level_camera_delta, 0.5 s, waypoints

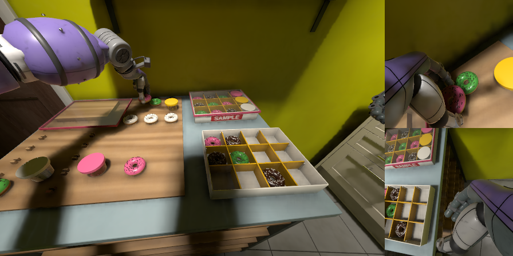R 420 144 220, -65 61 -46, -2 59 81, 39, tips 15 20 124, 21 74 125, 4 74 125, -12 75 122. L -203 254 504, 0 100 1, 7 1 -100, 49, tips 15 -14 124, 24 -77 125, 6 -78 125, -10 -42 59. Base. Camera 325, 0 65 76, 100 0 0

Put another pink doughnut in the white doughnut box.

R500500500t500500500i500500500m500500500 L661498390499501500486t500494499i500502500m500503499r500501501 B500500500
